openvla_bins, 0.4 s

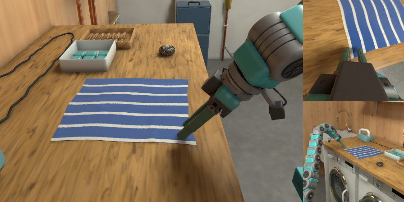R 70 55 572, -53 58 62, 40 -48 78, 26. Camera 1269, -3 -86 -50

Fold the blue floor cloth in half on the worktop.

129 135 133 125 130 125 84
